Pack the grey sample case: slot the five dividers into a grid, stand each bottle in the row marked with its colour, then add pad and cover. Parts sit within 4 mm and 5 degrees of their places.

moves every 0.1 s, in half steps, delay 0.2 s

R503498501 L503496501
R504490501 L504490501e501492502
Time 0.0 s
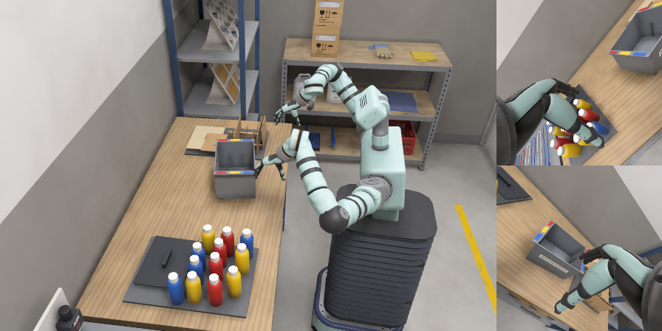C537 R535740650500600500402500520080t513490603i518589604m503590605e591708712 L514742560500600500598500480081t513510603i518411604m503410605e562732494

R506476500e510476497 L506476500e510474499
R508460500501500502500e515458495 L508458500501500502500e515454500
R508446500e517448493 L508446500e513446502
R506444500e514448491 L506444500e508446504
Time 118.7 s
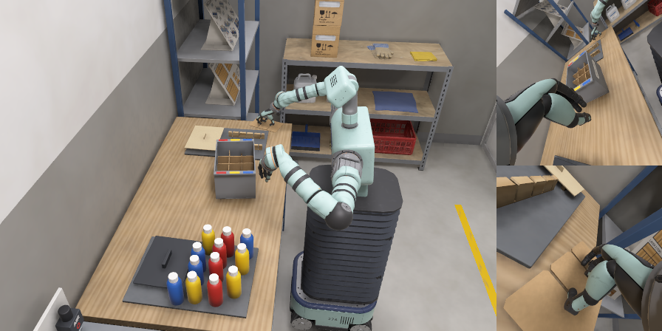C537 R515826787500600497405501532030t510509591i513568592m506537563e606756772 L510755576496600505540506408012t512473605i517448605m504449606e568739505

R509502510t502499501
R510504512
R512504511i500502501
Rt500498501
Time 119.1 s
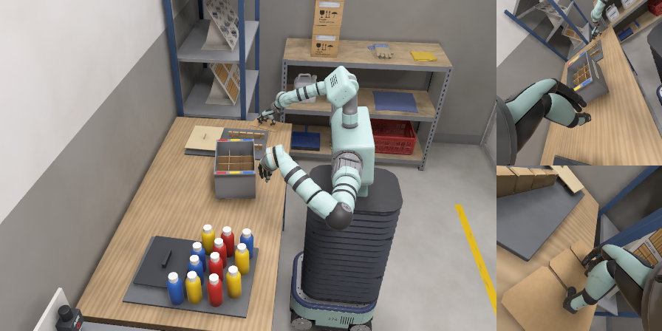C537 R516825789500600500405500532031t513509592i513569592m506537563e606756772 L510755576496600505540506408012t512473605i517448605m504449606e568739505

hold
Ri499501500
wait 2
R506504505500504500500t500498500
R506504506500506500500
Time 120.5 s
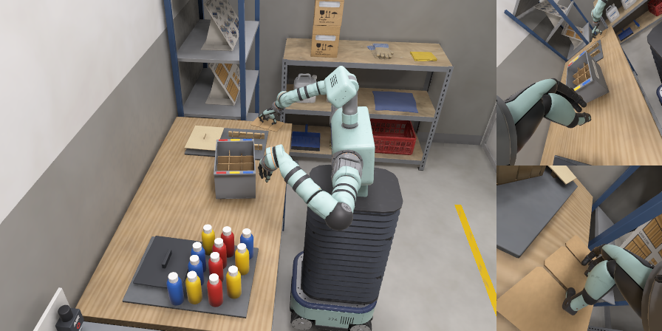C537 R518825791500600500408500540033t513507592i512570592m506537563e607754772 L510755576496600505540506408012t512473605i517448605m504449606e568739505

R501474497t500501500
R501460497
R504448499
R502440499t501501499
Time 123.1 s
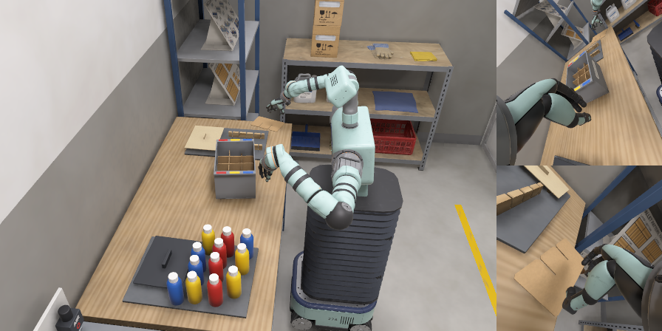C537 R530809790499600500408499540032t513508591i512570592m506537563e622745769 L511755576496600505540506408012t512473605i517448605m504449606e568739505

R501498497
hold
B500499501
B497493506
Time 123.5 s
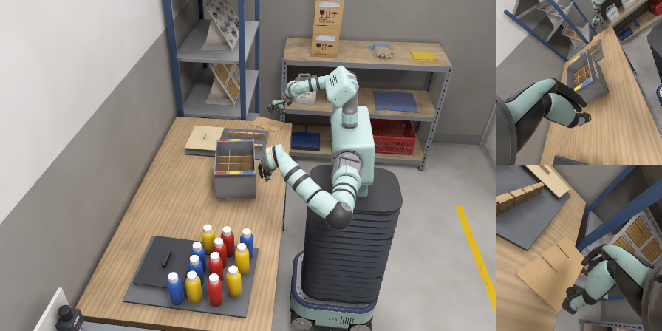C537 R530809790500600500408500540032t513508591i512570592m506537563e622745769 L510755576496600505540506408012t512473605i517448605m504449606e568739505

B493480517
B489467528
B485456537
B483448543
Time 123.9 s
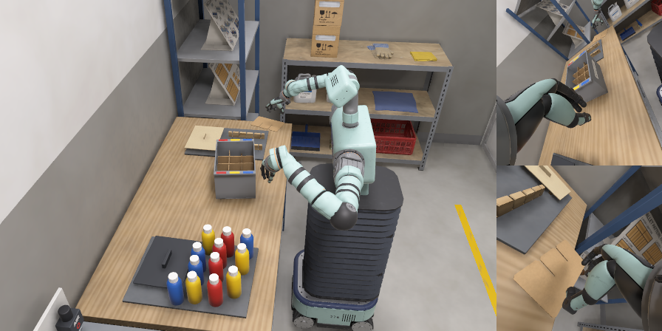C537 R525808793500600501406500534032t513508591i512570592m506537563e620746778 L518756579496600505545506411012t512473605i517448605m504449606e578739511

B482444546
B482446545
B484451541
B487460534
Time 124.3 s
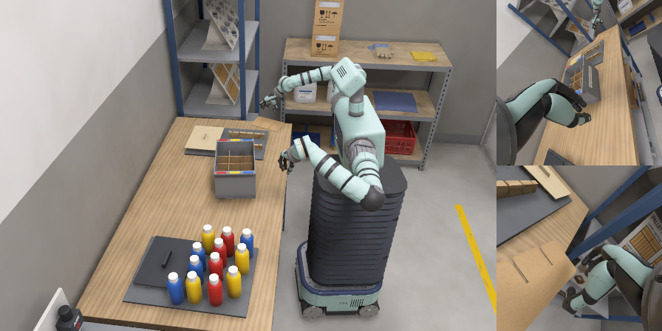C537 R516809804500600500403500523032t513508591i512570592m506537563e610745800 L536755591495600504556506417012t512473605i517448605m504449606e605739531

B491472524
B495486512
hold
hold
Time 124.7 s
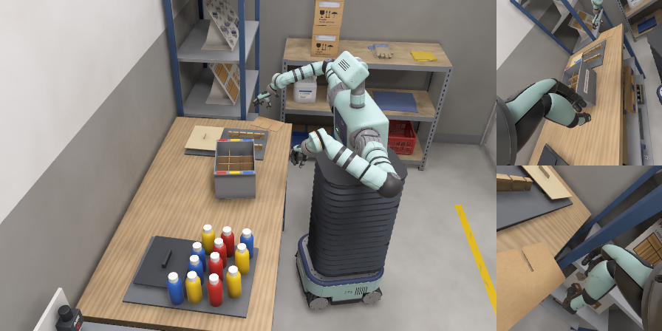C537 R509809809500600500401500515032t513508591i512570592m506537563e603745812 L544755598495600503562506421012t512473605i517448605m504449606e618740543

hold
hold
hold
hold
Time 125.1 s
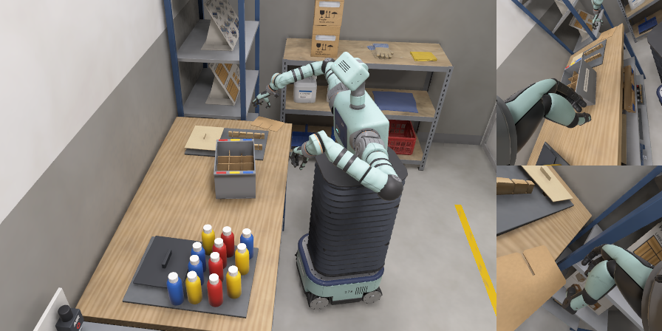C537 R509809808500600500401500515032t513508591i512570592m506537563e603745812 L544756596495600504562506422012t512473605i517448605m504449606e618739543

hold
hold
hold
Rt500499501i500501502m500500501
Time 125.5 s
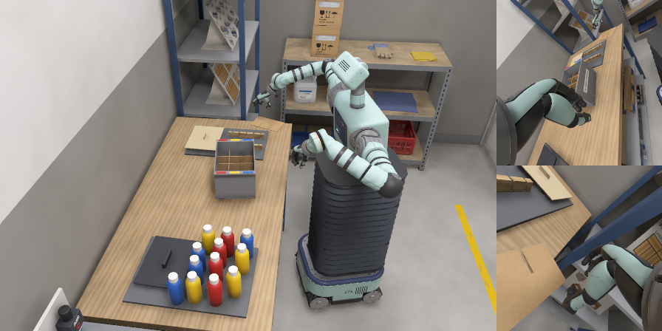C537 R509809808500600500401500515032t513508591i512570592m506537563e603745812 L544755597495600503562506421012t512473605i517448605m504449606e618739543

Rt501496507i501506508m499502513
Rt503489512i502513512m498514531
Rt500484510i504513509m498540539
Rt500486505i505509504m499549528
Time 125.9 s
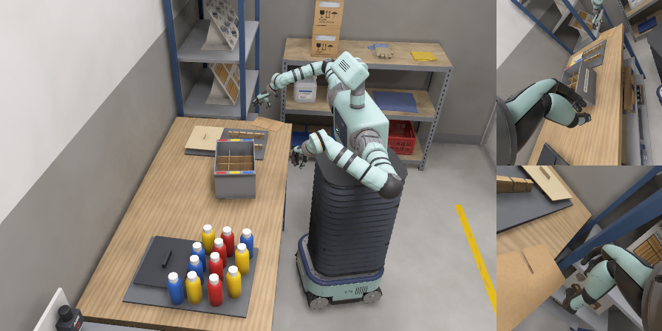C537 R509809808500600500401500515042t514504599i513578601m505538578e603745812 L544755597495600503562506421012t512473605i517448605m504449606e618739543

Rm500534511
Rt499497499i502503499m500518500
Rm500508499
hold
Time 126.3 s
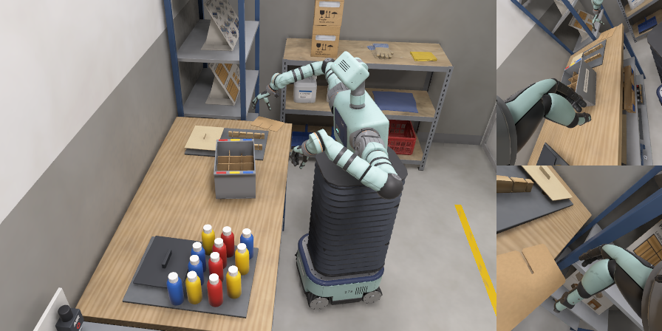C537 R509809808500600500401500515080t514490604i518588605m503584606e603745812 L544755597495600503562506421012t512473605i517448605m504449606e618739543

hold
Ri500503499
hold
hold
R504496499505494503500
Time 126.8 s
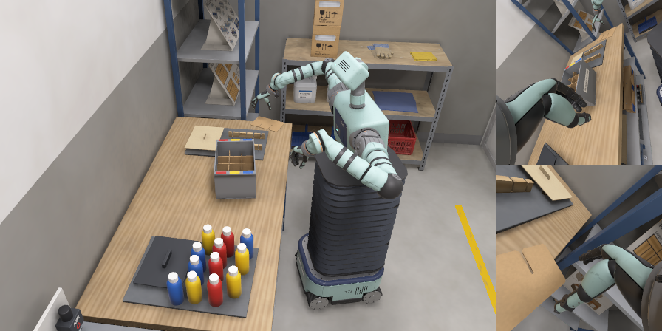C537 R509809808500600500401500515080t513489603i518588605m503589605e603745812 L544755597495600503562506421012t512473605i517448605m504449606e618739543

R506496498513488507500
R508498498520484511500
R508498498525478513500
R510496497525476513500
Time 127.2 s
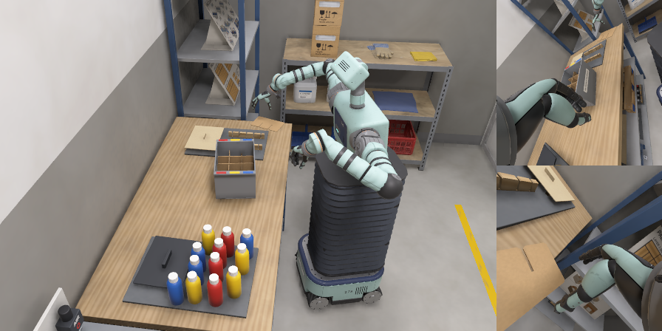C537 R510809808495600509400495507080t513489603i518588605m503589605e606748812 L544755597495600503562506421012t512473605i517448605m504449606e618739543

R510498497525476513500
R510498497526476515500
R510498497528476515500
R510500497527476513500
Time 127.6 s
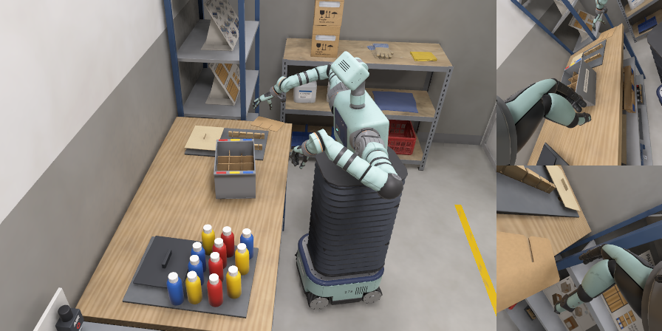C537 R511809808482595526402485487080t513489603i518588605m503589605e612753812 L544755597495600503562506421012t512473605i517448605m504449606e618739543

R510500497525476513500
R510500499525476513500
R510500499525476513500
R510498499526476515500
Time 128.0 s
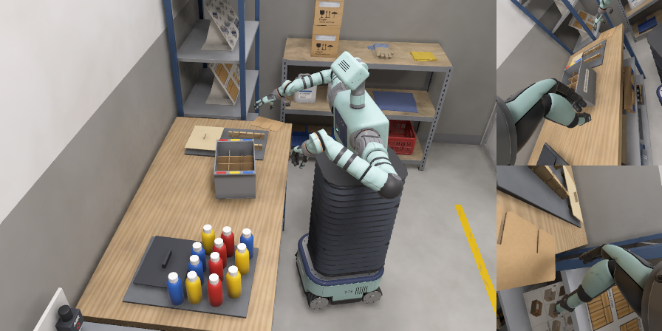C537 R512809808467586539408480466080t513489603i518588605m503589605e618758811 L544755597495600503562506421012t512473605i517448605m504449606e618739543

R510498499526476515500
R510500499527478513500
R510500499527478513500
R508500500526476515500
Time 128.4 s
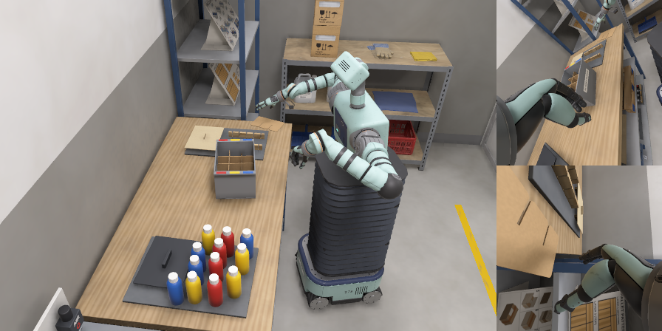C537 R513809808450572548418480446080t513489603i518588605m503589605e623762809 L544755597495600503562506421012t512473605i517448605m504449606e618739543

R509500501526476515500
R511500501525476513500
R511500501527476513500
R509500501527476513500
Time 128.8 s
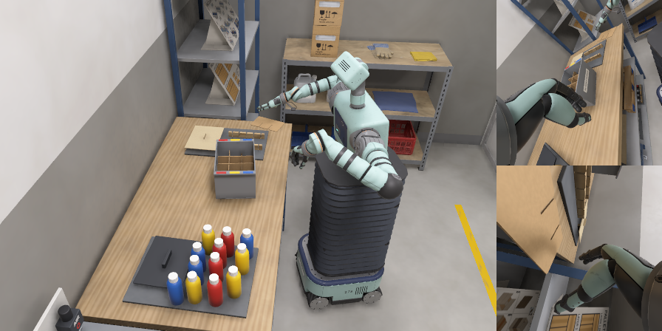C537 R514809809435556550432485428080t513489603i518588605m503589605e627763808 L544755597495600503562506421012t512473605i517448605m504449606e618739543

R509500501525476513500
R509500501526476515500
R509502503526476515500
R509500501525476513500
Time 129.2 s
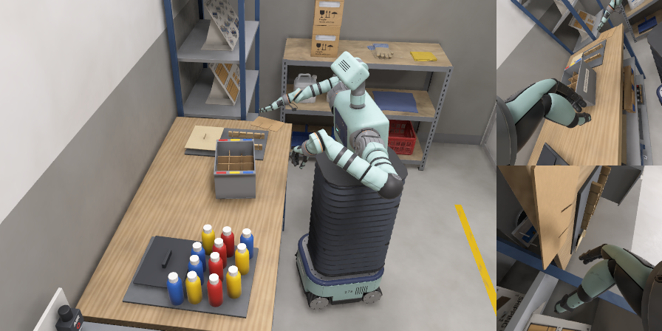C537 R516809809421539547447495415080t513489603i518588605m503589605e630765807 L544755597495600503562506421012t512473605i517448605m504449606e618739543

R509500501527476513500
R508500504527476513500
R508500504525476513500t500508502i500497501m500497501
R507500502525476513500t500514502i500491501m500491501
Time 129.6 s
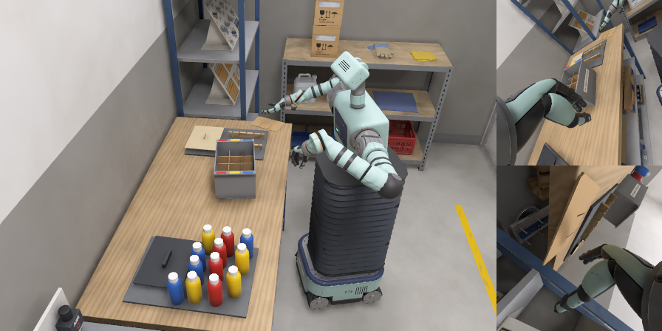C537 R517809809410522537464508407080t513489603i518588605m503589605e630766807 L544755597495600503562506421012t512473605i517448605m504449606e618739543

R507500502526478515500t500516501i500488500m500488500
R508498504526476515500t500512500m500489499
R508498504527476513500t500511499i500496498m500489499
R508500504527476513500t500512500i500494499m500488500
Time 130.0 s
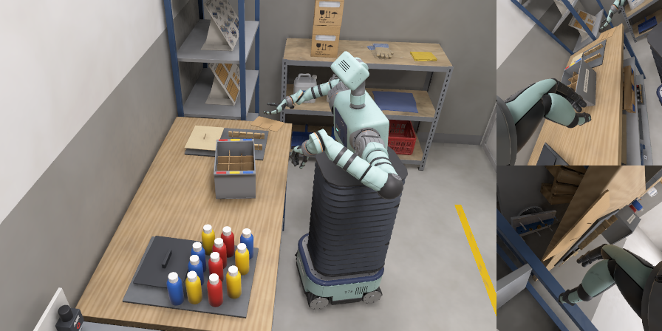C537 R518809809403506523479524405058t513505605i518575606m503578605e629768806 L544755597495600503562506421012t512473605i517448605m504449606e618739543

R508500504525476513500t500515500i500489500m500488500
R506498505525476513500t500512500i500487500m500488500
R506498505528478515500t500510500i500488500m500488500
R505498503528478515500t500502500i500488500m500489500
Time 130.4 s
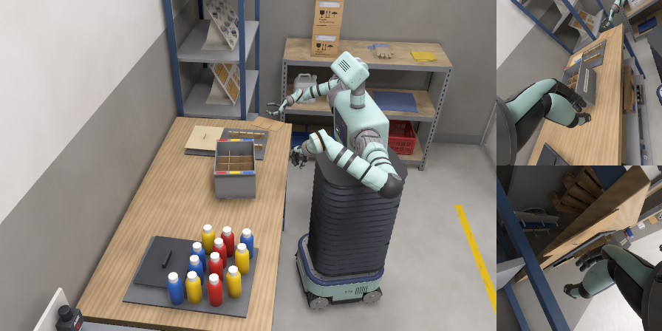C537 R519809810400492502495543410028t513522604i518563605m503562605e627769807 L544755597495600503562506421012t512473605i517448605m504449606e618739543

R507498502525476513500t500502500i500495500m500495500
R506498505525476513500t500502500i500495500m500496500
R506498505527476513500i500498500m500499500
R506498505527476513500t500506498i500495499m500498499
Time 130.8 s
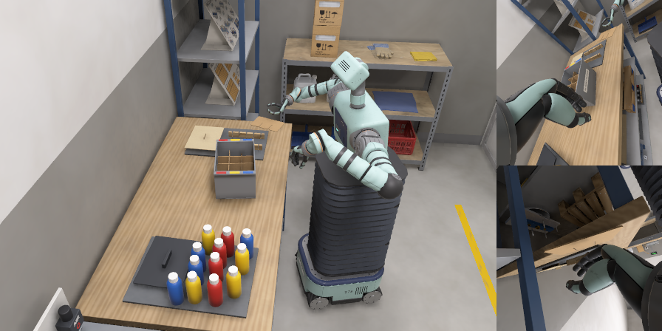C537 R520809810403484484504558419017t513524605i518555605m503554605e623770808 L544755597495600503562506421012t512473605i517448605m504449606e618739543

R506496505525476513500t500501500i500499500m500499500
R505496503526476515500t500504499i500497499m500498500
R505496503528478515500t500498501i500500501m500500501
R503496503527478513500
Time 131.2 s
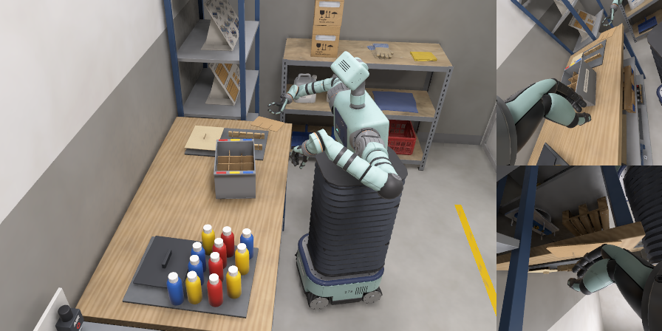C537 R521809810410479463511574434011t513528604i518552605m503552605e618770809 L544755597495600503562506421012t512473605i517448605m504449606e618739543

R503496503527476513500i500501500m500501500
R505496503525476513500t500499500
R505496503525476513500
R505498503527476513500
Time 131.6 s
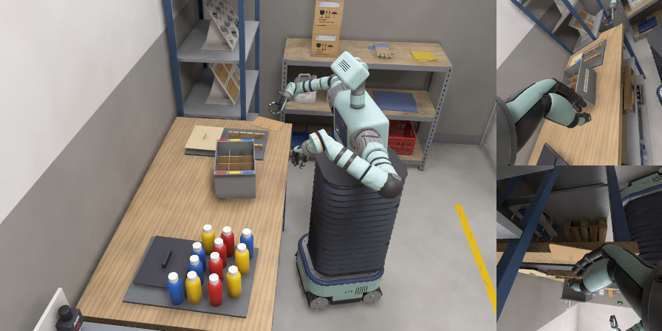C537 R522809810422481441513588454013t513526604i518552605m503552605e613768810 L544755597495600503562506421012t512473605i517448605m504449606e618739543

R503500503528476515500
R505502503526476515500
R505504503525476513500
R503512503527478513500
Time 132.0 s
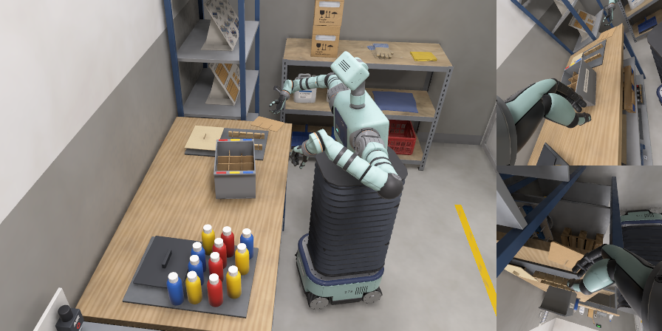C537 R523810810434486426510596473013t513526604i518552605m503553605e609766811 L544755597495600503562506421012t512473605i517448605m504449606e618739543

R503520501527478513500
R504534501525478513500
R504546501520482511500
R503546501514488506500
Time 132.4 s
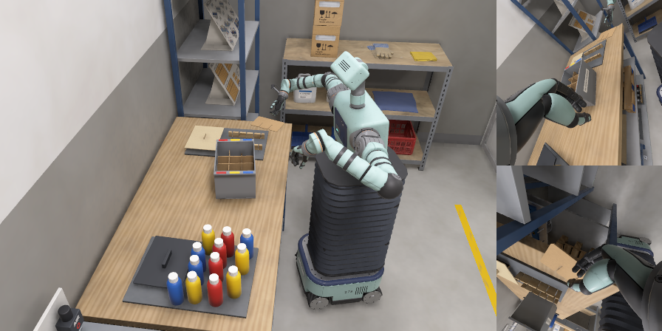C537 R524818811451497413502600495013t513526604i518552605m503553605e604767811 L544755597495600503562506421012t512473605i517448605m504449606e618739543

R502540499508494504500
R501524497
R501504497502500499500
hold
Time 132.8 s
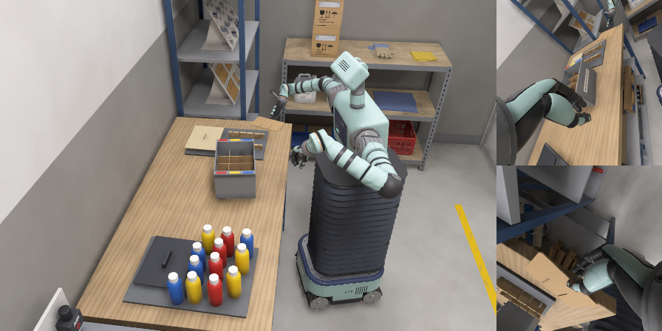C537 R524825811455499411499600499013t513526604i518552605m503553605e601772809 L544755597495600503562506421012t512473605i517448605m504449606e618739543

hold
R498496492
R493496485
R492498480
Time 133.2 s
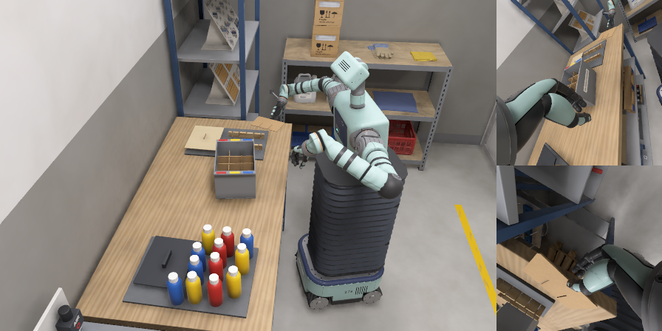C537 R524825809454500411500600500013t513526604i518552605m503553605e601771809 L544755597495600503562506421012t512473605i517448605m504449606e618739543

R492496480
R492496480
R494496479
R494496481
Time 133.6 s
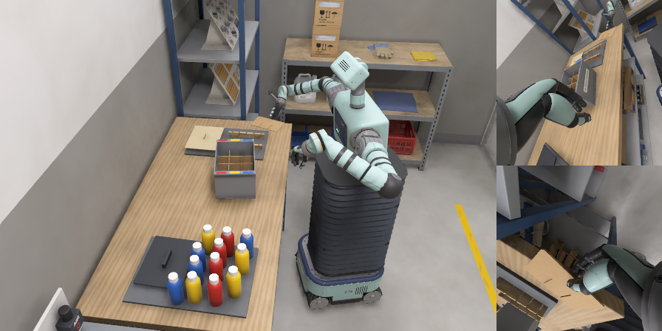C537 R522825805454500411500600500013t513526604i518552605m503553605e602772809 L544755597495600503562506421012t512473605i517448605m504449606e618739543

R495498483
R496498489
hold
hold
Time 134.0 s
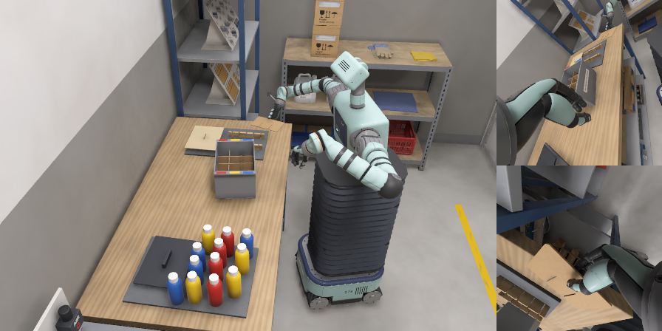C537 R520825802454500411500600500013t513526604i518552605m503553605e602772809 L544755597495600503562506421012t512473605i517448605m504449606e618739543

hold
Rt500505500i500496500m500495500
hold
Ri500496500m500495500
Rt500504500i500496500m500495500
Rt500504500i500496500m500495500
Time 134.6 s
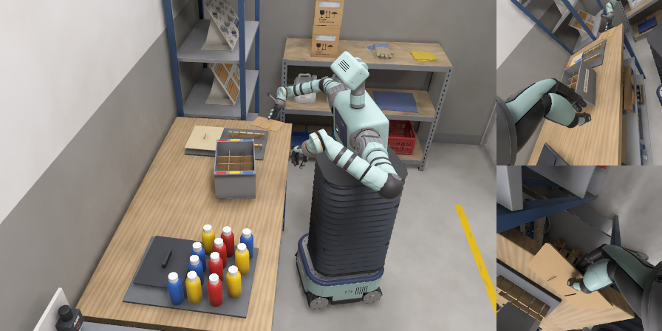C537 R520825802454500411500600500005t513530604i518549605m503548605e602772809 L544755597495600503562506421012t512473605i517448605m504449606e618739543

Rt500504500i500496500m500495500
Rt500499500i500495500m500500499
Rt500505498i500498499m500498498
Rt501512496i499495497m500496498
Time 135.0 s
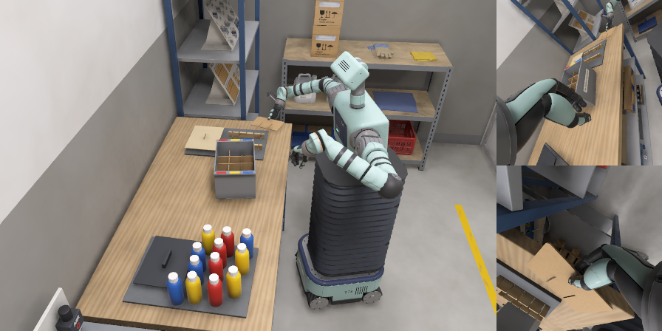C537 R520825802454500411500600500001t513532605i518545606m503545606e602772809 L544755597495600503562506421012t512473605i517448605m504449606e618739543

Rt502517493i499493496m500495498
Rt501515494
Ri500491496m501494497
hold
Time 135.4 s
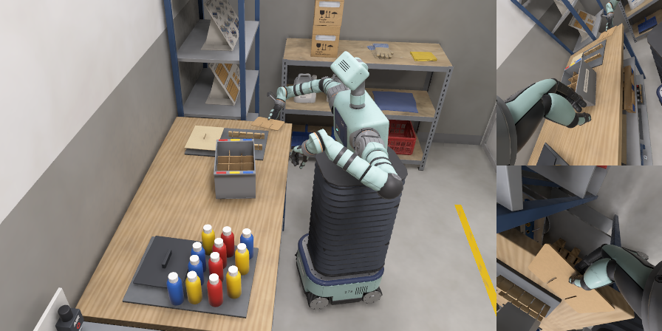C537 R520825802454500411500600500000t513534604i517545605m503545605e602772809 L544755597495600503562506421012t512473605i517448605m504449606e618739543

hold
R502486499
R502476499
R502468499
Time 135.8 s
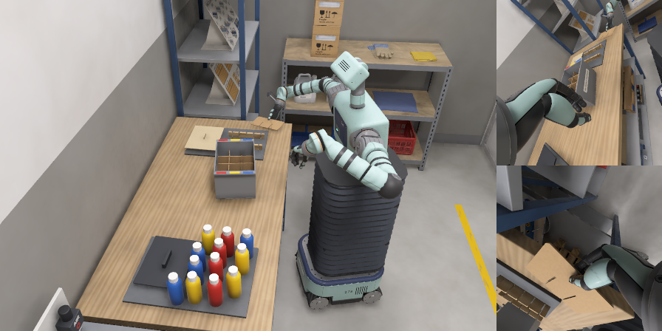C537 R520824802454500411500600500000t513534604i518544605m504544605e602771809 L544755597495600503562506421012t512473605i517448605m504449606e618739543

R502460499
R502446499
R501432497
R501426491
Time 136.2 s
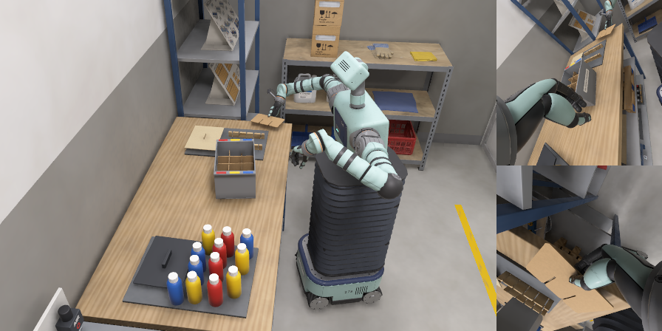C537 R520816802454501411500600501000t513534604i518544605m504544605e604766811 L544755597495600503562506421012t512473605i517448605m504449606e618739543

R501424483
R499426475498498501500
R499432471
R500444473
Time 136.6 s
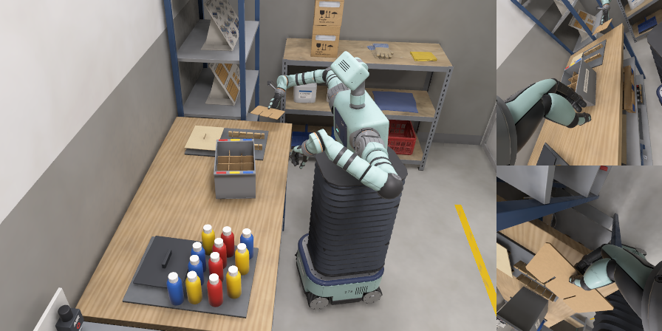C537 R520800799454501411500600501000t513534604i518544605m504544605e608756812 L544755597495600503562506421012t512473605i517448605m504449606e618739543

R500456479
R501474489
hold
hold
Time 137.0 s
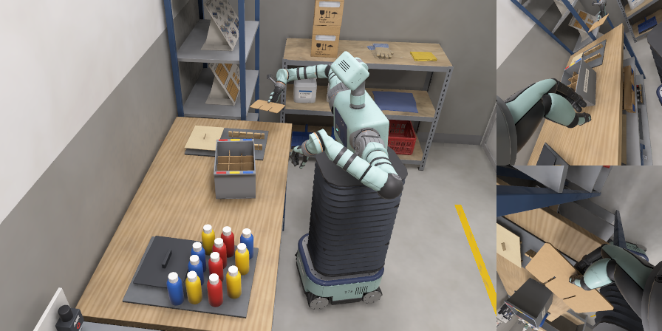C537 R519792795455501411500600500000t513534604i518544605m504544605e610752812 L544755597495600503562506421012t512473605i517448605m504449606e618739543

hold
hold
hold
R501498496
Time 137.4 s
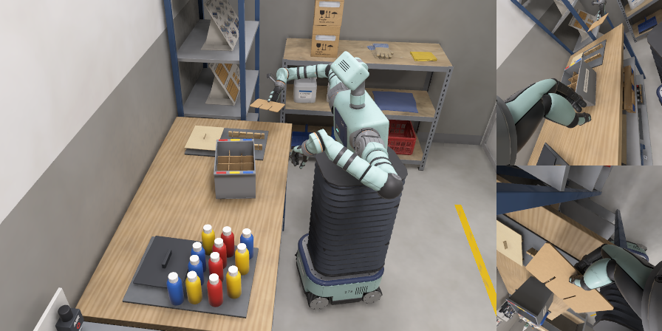C537 R519791795455500411500600500000t513534604i518544605m504544605e610752812 L544755597495600503562506421012t512473605i517448605m504449606e618739543

R498500488502496499500
R497502476504490499500
R495504462506484498500e477502501
R492504452510480497500e471506501
R489504445511476496500e466506500
